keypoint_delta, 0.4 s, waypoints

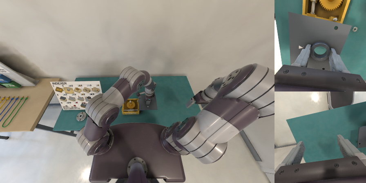R 390 568 255, 0 100 0, -100 0 0, 94. L 91 729 380, 0 100 1, -3 -1 100, 54. Base. Head 0 57. Camera 873, 0 84 54, 100 0 0

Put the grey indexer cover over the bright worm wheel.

R500500500500500500500500500 L368473503499500490498500508 B500500500
